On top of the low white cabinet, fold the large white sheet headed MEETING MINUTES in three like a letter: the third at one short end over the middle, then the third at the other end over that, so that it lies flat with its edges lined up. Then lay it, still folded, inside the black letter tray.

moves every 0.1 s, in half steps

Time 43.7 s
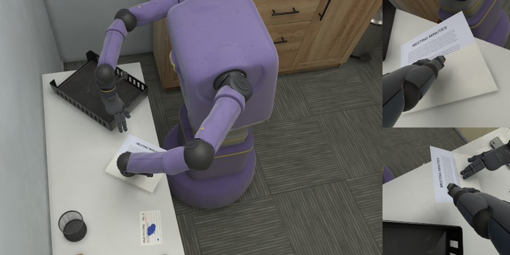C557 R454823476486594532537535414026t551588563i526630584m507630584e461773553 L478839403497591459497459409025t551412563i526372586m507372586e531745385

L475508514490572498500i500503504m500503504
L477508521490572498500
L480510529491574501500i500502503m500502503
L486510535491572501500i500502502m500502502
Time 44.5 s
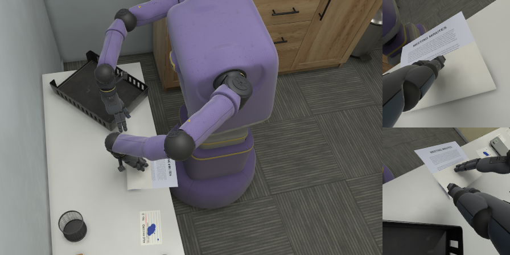C557 R454823476486594532537534414026t551588563i526630584m507630584e461773553 L468839418463591483418460460026t551412563i526371585m507371585e517747394

L506504524493536506500
L505492510495518507500
L502478501i500501501m500501501
L501460498i500501500
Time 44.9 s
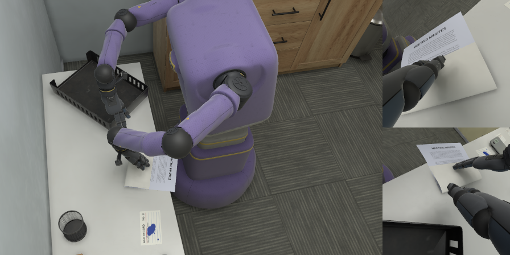C557 R454823476486594532537535414026t551588563i526630584m507630584e461773553 L469838422460591488413459474025t551412563i526371586m507371586e516745395

L507454488499486502500i500499498m500499498
L520460461502452494500
L535470439504428491500
L547478435506422491500
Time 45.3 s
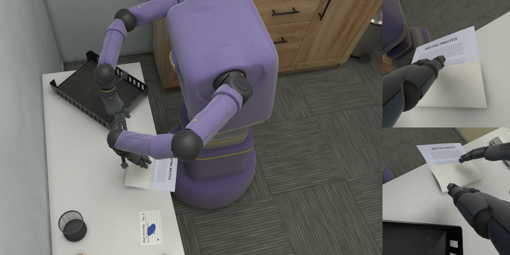C557 R454823476486594532537535414026t551588563i526630584m507630584e461773553 L473829414468592478424461448026t551412563i526371585m507371585e524741390

L558486441507424492500e567502462
L569496445512424492500e577506462
L577506451517424490500e589524460
L590512458523422490500
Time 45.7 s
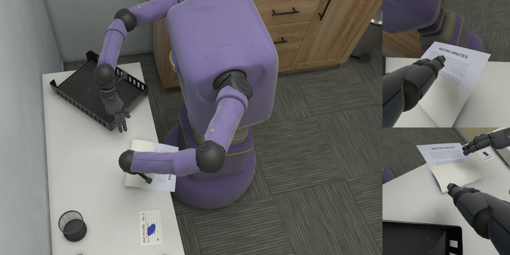C557 R454823476486594532537534414026t551588563i526630584m507630584e461772553 L485828402485595473457469415026t551412563i526371585m507371585e543743381

L594518468527428491500
L587514481525436497500
L579514490524444499500e623562493
R505500498498498499500 L569514499521452502500e619578510
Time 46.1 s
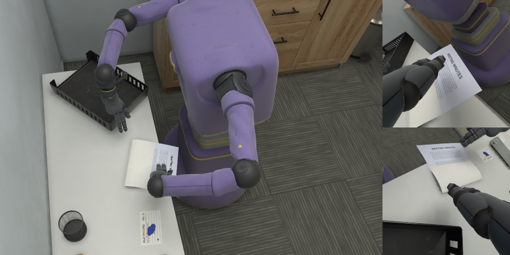C557 R454823476486594532537535414026t551588563i526630584m507630584e461772553 L506833396501600490510490401026t551412563i526371585m507371585e571756377

R511502489 L557514508517462505500e608602526
R514504486496498499500 L551514512516466504500
R515502484494498498500 L549512513515466506500
R520510478493496497500 L561520515517460507500
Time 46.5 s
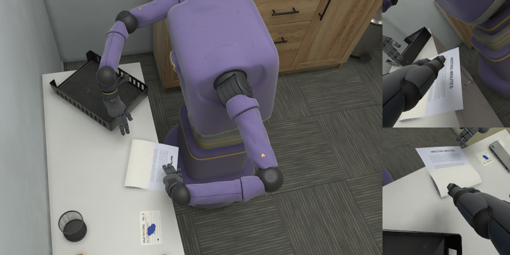C557 R456824472487595529539532413026t551588563i526630584m507630584e462774551 L518836398498600503537503407026t551412563i526371585m507371585e594778385

R525518465491494496500 L568528523519452512500
R528524457491494496500 L575534528522446515500
R519530456491496496500 L577540535522444520500
R512538459491498496500 L574546542523444522500e591544639
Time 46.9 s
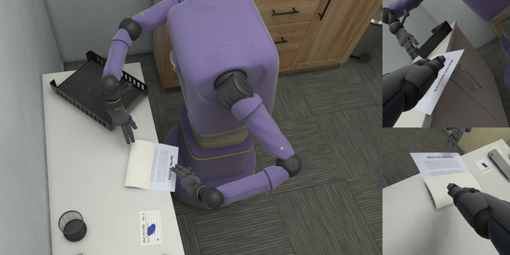C557 R461829465488597523543526413026t551588563i526630584m507630584e466778544 L531843403486598514564520426026t551412563i526371585m507371585e618792409

R504540467493500497500 L563544542521448523500
R497538475 L550538537518456520500
R495526485498500499500 L530524527510474513500
L512508513504490506500
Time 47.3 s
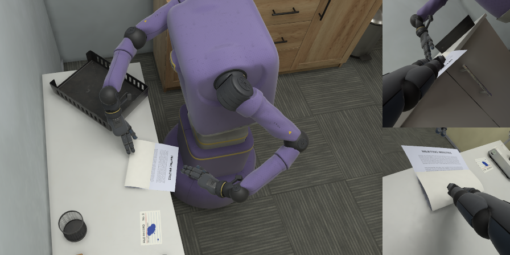C557 R461838458490598520543522413026t551588563i526630584m507630584e471782538 L542852411465591519580540456026t551412563i526371585m507371585e629798435

R502500501
hold
L502498501
hold
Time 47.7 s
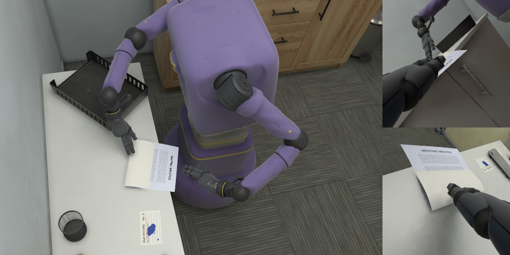C557 R461838457490598519544522413026t551588563i526630584m507630584e472782538 L542852412463591519581542458026t551412563i526371585m507371585e629798436

R501502498 L502504505500498500500
R501516486498494499500 L507520514502494505500
R504528478498490499500 L508540523503492508500
R503532486 L501558524505494510500
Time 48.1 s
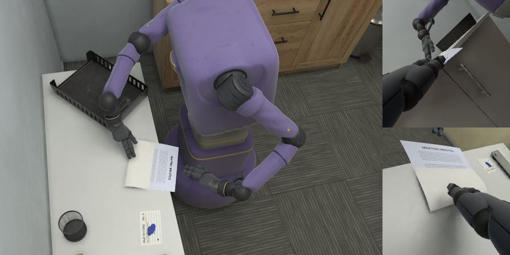C557 R461843454490598518547521415026t551588563i526630584m507630584e475783533 L543859415459589519580546462026t551412563i526371585m507371585e628801440

R501526496 L490562520505498510500
R501514503 L480554518503500508500
Ri500498502m500498502 L473538513502500505500
L462520509
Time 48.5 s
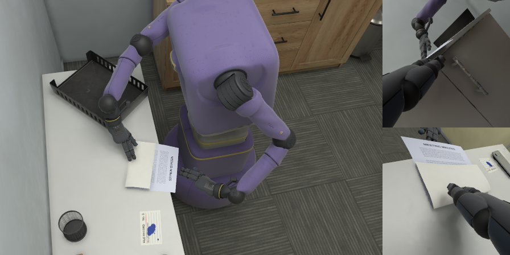C557 R461845453491598517548519414028t551588563i526632582m507632582e477785531 L538870418453586521578551464026t551412563i526371585m507371585e622810443

L455506506e480516479
Ri500497503m500497503 L455496504e483512478
Ri500497504m500497504 L463490502
L476478501
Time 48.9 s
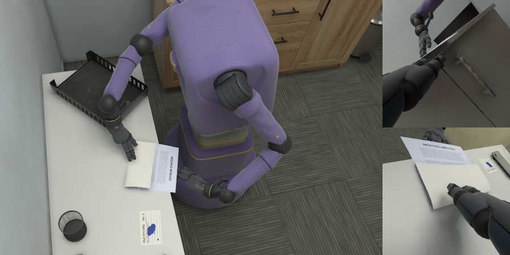C557 R461845453491598516548519414027t551588563i526631582m507631582e477785531 L529869418454586521578551464026t551412563i526371585m507371585e618813440

Ri500496505m500496505 L490466503
L495452502
Rm500496505 L495442502
Ri500496505 L491438501
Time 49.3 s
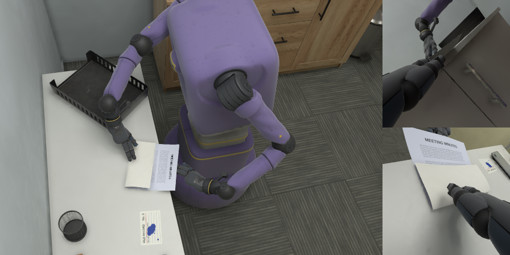C557 R461845453491598516548518414027t551588563i526631583m507631583e477785531 L528859419454586521578551464026t551412563i526371585m507371585e620810438

Rm500496505 L488438502
L480440503
Ri500496505 L471444503
Rm500496505 L463452502499500497500e492488456
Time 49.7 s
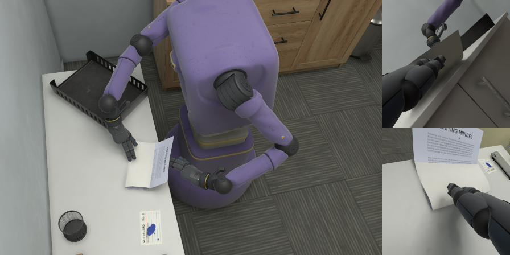C557 R461845453491598516548518414027t551588563i526630584m507630584e477785531 L522847419454586521578550464026t551412563i526371585m507371585e622807434

Ri500495505m500495505 L456460502498500495500
L449468504496500494500
L447482505495500491500
L455500504493500486500
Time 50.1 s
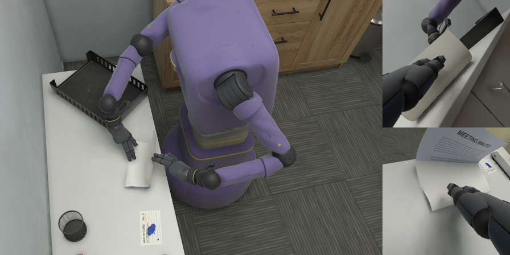C557 R461845453491598516548518414026t551588563i526629584m507630584e477785531 L512842419460590518582544462026t551412563i526371585m507371585e617805422

L467516502492500482500
L483522500492500482500
L496524499491500484500
L503518499493500486500
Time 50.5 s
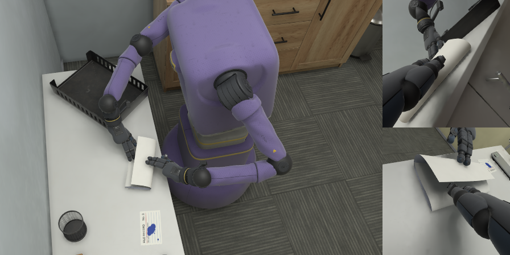C557 R461845453491598516548518414026t551588563i526629585m507629585e477785531 L509848418473595513587530460026t551412563i526371584m507371584e612804413

L504510501495500491500
hold
Ri500497505
hold
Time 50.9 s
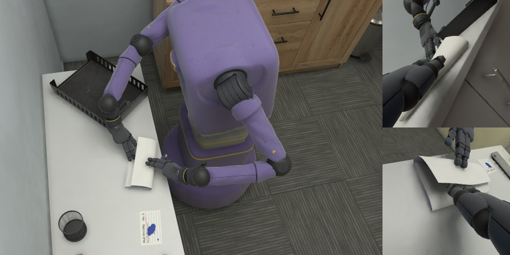C557 R461845453491598516548518414026t551588563i526630584m507630584e477785531 L509849418475596511587527460026t551412563i526371584m507371584e611804412

Rm500496505
hold
hold
R499500508
R499490508
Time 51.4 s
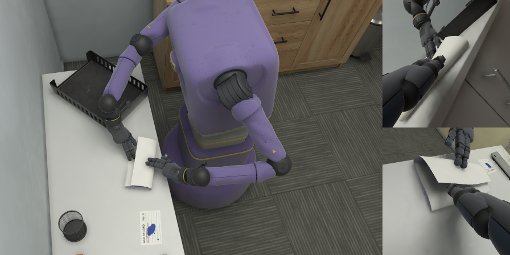C557 R461845453491598516548518414025t551588563i526629586m507629586e477785531 L509849418475596511587527460026t551412563i526371584m507371584e611804412

R495482507
R491478505i500498502m500498502
R482478508503500503500i500502498m500502498
R465482512505500504500i500503496m500503496
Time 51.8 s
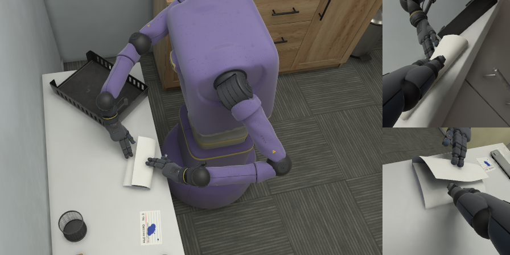C557 R458841454489598519547522415024t551588563i526628588m507628588e476782531 L509849418475596511587528460026t551412563i526371584m507371584e611804412

R457474517507500505500
R463460524509500506500i500502497m500502497
R477450530510500506500i500501499m500501499
R496448531512500507500e472470521
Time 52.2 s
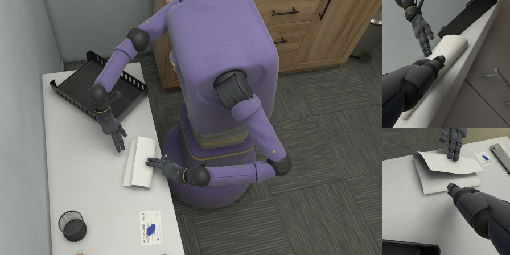C557 R451834458486596524547528416026t551588563i526630585m507630585e475777531 L509849418475596511587528460026t551412563i526371584m507371584e611804412

R506460524511500504500
hold
R503494503500500500500
hold
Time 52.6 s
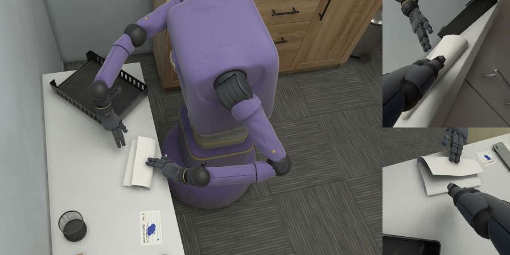C557 R451829461484594529546533417026t551588563i526630585m507630585e472774533 L509849418475596511587528460026t551412563i526371584m507371584e611803412

hold
R503498503 L499498502
L487500501499502497500
L473500502499504497500
L468500505499506497500
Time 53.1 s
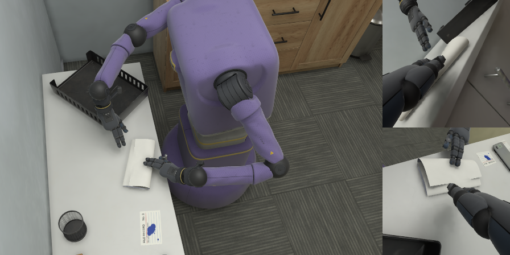C557 R451829461484594529546533417026t551588563i526630585m507630585e472774533 L506849418476596511587526458026t551412563i526371584m507371584e608805410

L472502506
L483500504
L495498502
hold
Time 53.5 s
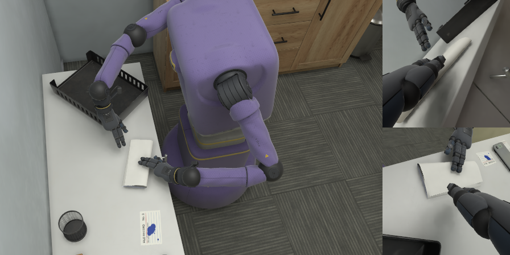C557 R451829461484594529546533417026t551588563i526630585m507630585e472774533 L502850419477597511586525457026t551412563i526371584m507371584e604806408

hold
R518496503502500501500
R536498501504500501500
R549510502
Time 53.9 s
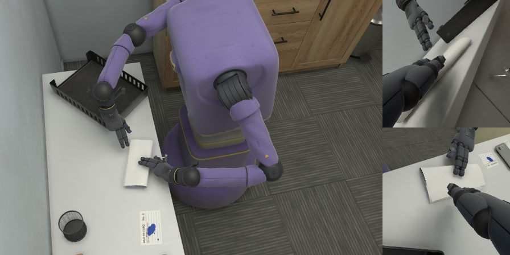C557 R456829461483594530546534418026t551588563i526630585m507630585e471774534 L502850419477597511586526457026t551412563i526371584m507371584e604806408

R552524503
R538538502
R519542501
R506534502
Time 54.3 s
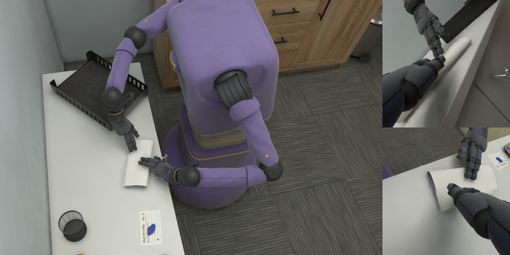C557 R462838461483594530546535418026t551588563i526630585m507630585e472779536 L502850418477597511586526457026t551412563i526371584m507371584e604806408

R503520503 L502494501
R503508503 L509474499497502497500
L518458498495504491500
L529466492493504486500
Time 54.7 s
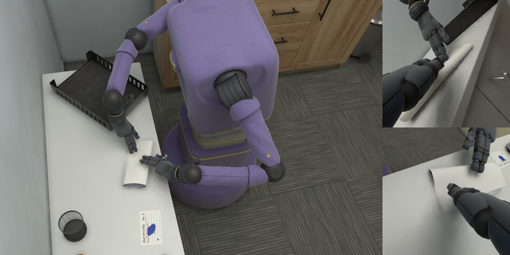C557 R462840461483594530546535418026t551588563i526630585m507630585e472781536 L504846418480598510587522455026t551412563i526371584m507371584e605803406

L536488486491506484500
L526512489494504489500
L510530497
L502540501
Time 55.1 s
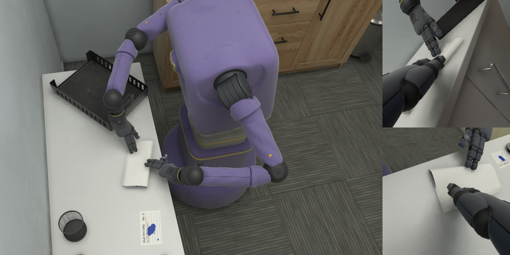C557 R462840461483594530546534418026t551588563i526630585m507630585e472781536 L509849416488599506587513452026t551412563i526371584m507371584e606800404

L501538503
L501524503
L503504503
L504478501i500502503m500502503
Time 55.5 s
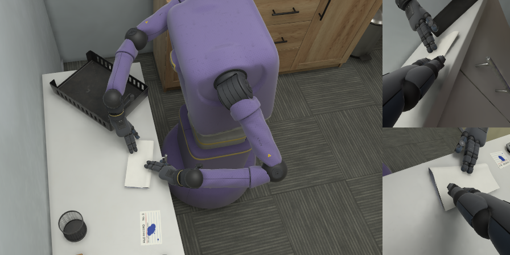C557 R462840461483594530546535418026t551588563i526630585m507630585e472781536 L509852416487599507587514452027t551412563i526369582m507369582e606802405

L502454507
L503454536
L505470569
L507494585
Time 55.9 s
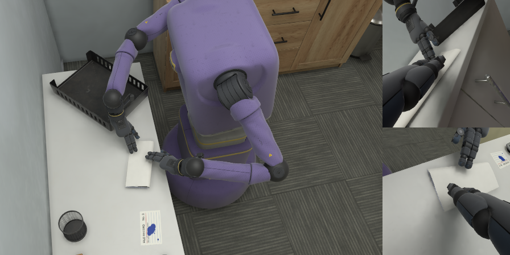C557 R462840461483594530546535418026t551588563i526630585m507630585e472781536 L509845423488599506587513452026t551412563i526371585m507371585e607801405

L505512579
L504532551
L501542520
L503530503
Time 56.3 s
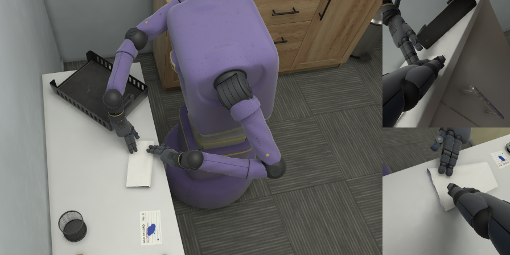C557 R462840461483594530546535418026t551588563i526630585m507630585e472781536 L509852434488599506587514452027t551412563i526369584m507369584e607806410

L502506501
L504478501
L503454493
L499456454
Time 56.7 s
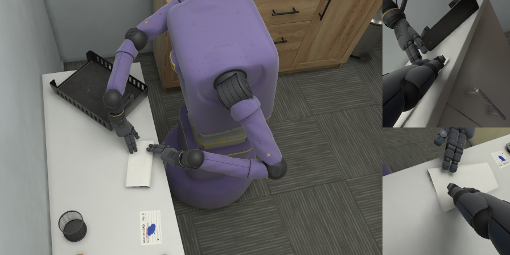C557 R462840461483594530546534418026t551588563i526630585m507630585e472781536 L510847432488599506587514452026t551412563i526370585m507370585e607804409

L495472414e492460456
L495486393e489464461
L495496388e486474469
L494506390e480486475
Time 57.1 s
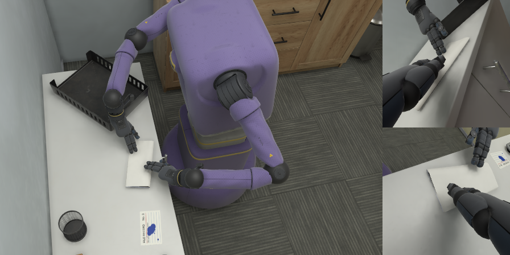C557 R462840461483594530546534418026t551588563i526630585m507630585e472781536 L509845412488599506587514452026t551412563i526370585m507370585e606797401

L495518399
L499534437
R501498503 L502544479
L501530503
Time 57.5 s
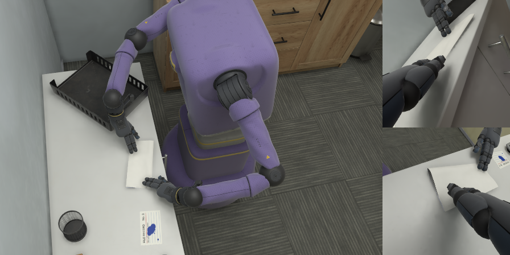C557 R462840461483594530546534418026t551588563i526630585m507630585e472781536 L508852398487599507587514452027t551412563i526369583m507369583e602798399

L500506504
L503478503
L504454501
L501444496
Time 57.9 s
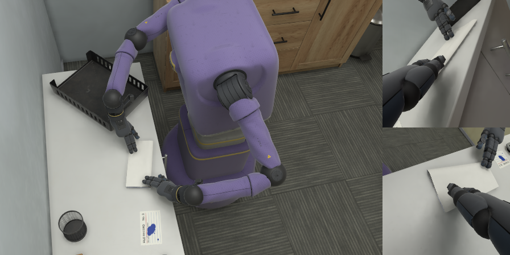C557 R462840461483594530546534418026t551588563i526630585m507630585e472781536 L508848398488599507587514452026t551412563i526370585m507370585e603797399

L501452492
L500472494
hold
L501496503
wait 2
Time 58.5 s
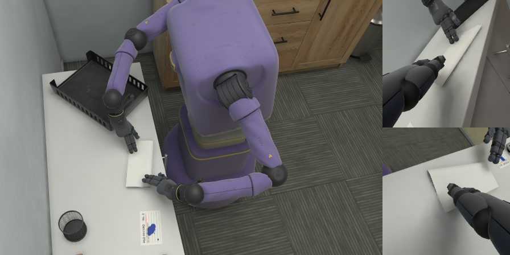C557 R462840461483594530546534418026t551588563i526630585m507630585e472781536 L508842396488599506587514452026t551412563i526370585m507370585e603795398

hold
L502496501
hold
L502496501
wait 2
L512518513
L518540524
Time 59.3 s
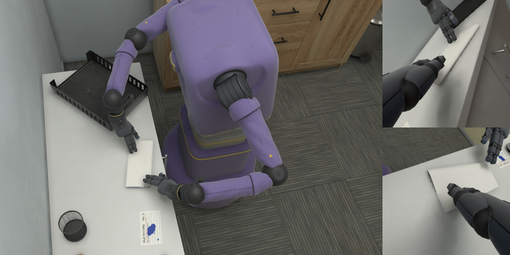C557 R462840461483594530546534418026t551588563i526630585m507630585e472781536 L509844397488599506587514452026t551412563i526370585m507370585e604795398

L516548519
L507546509
L501528503
L501506503
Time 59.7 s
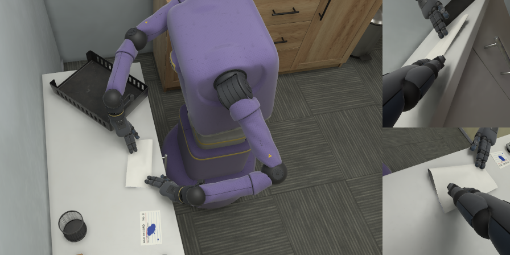C557 R462840461483594530546534418026t551588563i526630585m507630585e472781536 L510852399487599507587515452028t551412563i526368582m507368582e604799401

R502506501 L504480501
R502514501 L502456501
R501510503 L502444501
R502506505i500499501m500499501 L505448504500500500500
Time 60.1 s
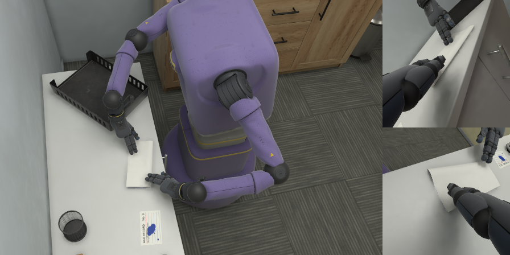C557 R462842461484594529546533418027t551588563i526631583m507631583e473782536 L511844399488599506587514452026t551412563i526370585m507370585e605796400

R509504504501496503500 L515460510505492510500
R519504501503490503500 L529470520508484524500e554514558
R529502498504486501500i500498502m500498502 L544474535509478536500e578520595
R534502496504482501500i500497503 L553472545511474543500e583524627
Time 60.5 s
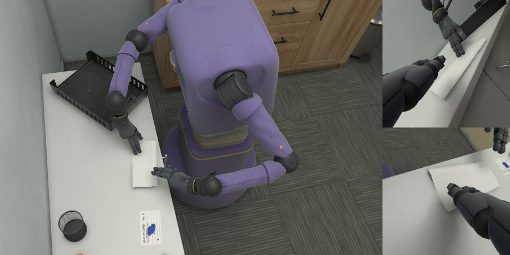C557 R466842459482594527552533421027t551588563i526631583m507631583e473782535 L517838405467594509587534465026t551412563i526371585m507371585e616798412

R538504496504480501500m500497503 L555478556511470547500e578512645
R540504496504478501500 L554488564511470547500e565504657
R536504497504480501500i500498503 L552496576512470546500e543504670
R527504498504484501500 L545500587512470546500e519504682
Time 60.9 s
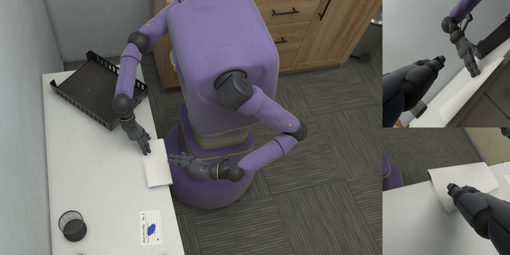C557 R473842458478595524562533429026t551588563i526630584m507630584e475783533 L527835420435576506575565488026t551412563i526371585m507371585e630800447

R517504500m500498503 L535500580511474539500e497500656
R509504504503496503500 L524500565508482529500e489494614
L512500539504490517500e489496560
Le496498520
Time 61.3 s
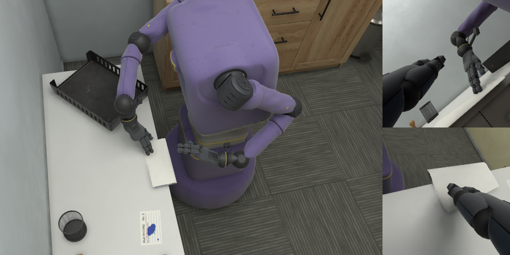C557 R474842457478595523564532430026t551588563i526630584m507630584e475783532 L531835431422562500562578500026t551412563i526371585m507371585e629799473

L501498503499500502500
L502498501
hold
Ri500498503
Lt507505503i500502503m500502503
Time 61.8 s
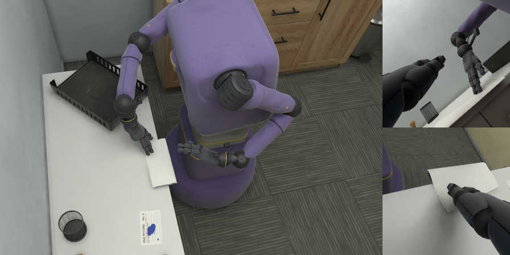C557 R474842457478595523564532430026t551588563i526630585m507630585e476783532 L531835431421562500562579499026t552412563i526371585m507371585e628799474

Lt518523515i500512511m500510510
Lt514549530i500524517m500525517
Lt489570538i500528517m500528516
Ri500498502 Lt451578527i500526511m500526511
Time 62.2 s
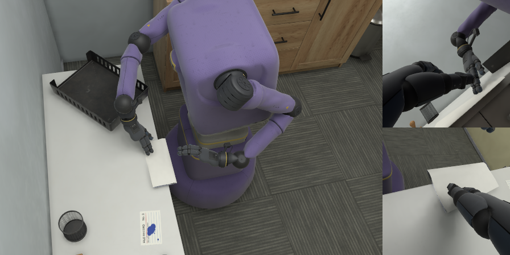C557 R474842457478595523564532430026t551588563i526630585m507630585e476783533 L531835431421562500562579499056t561468599i526396603m507396603e628799474

Ri500498502 Li500516505m500516505
hold
Lt488512497
Lt495500500i500503500m500503500
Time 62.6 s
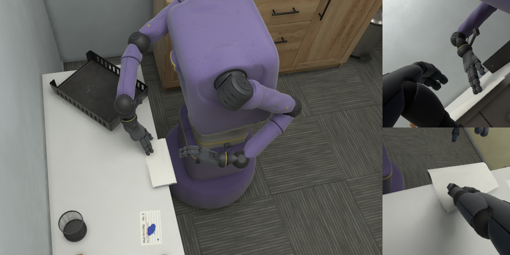C557 R474842457478595523564532430026t551588563i526630585m507630585e476783533 L531835431421562500562579499083t519509605i526408606m507408606e628799474

L492504503t498485501i500512500m500512500e500504483
L480514503t499485501i500512500m500512500e499512470
R500496504 L464526503i500512500m500512500e490526466
R500484504 L454532503t500496499i500507500
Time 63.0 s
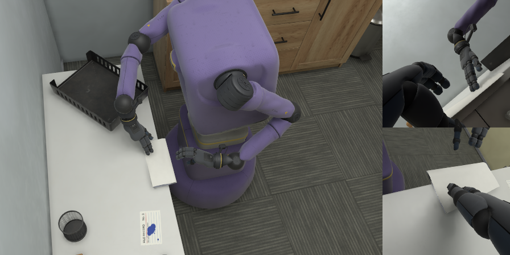C557 R474841457477594524564533431025t551588563i526629586m507629586e475783533 L525840431421562500562579499058t517495606i526421607m507421607e628802469

R500468504 L449528504502500501500t500492500i500509500m500506500
R503456503i500500499m500501499e489472500 L449522504t500497500i500505500m500505500
R493442528500508500500i500501498 L453514505t500493500m500502500
R483426560499518497500 L456506502t500485498i500510499m500505500
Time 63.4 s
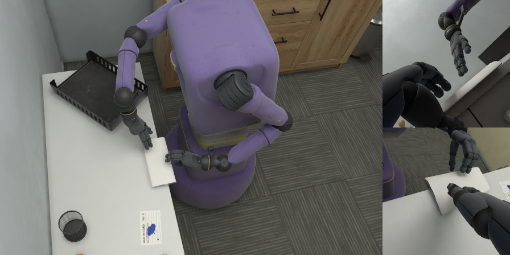C557 R474833459477594525563534430025t551588563i526629586m507629586e472778535 L515844431421561501561579500047t517490606i526427607m507427607e622810465

R474420582495522496500i500501499m500501499 L460502504t500502500i500501500m500501500
R473424590495524496500 L461498502e481522471
R471436594495524496500 L467498502e485518473
R469454595495522496500 L476496501i500499500m500499500e488514480
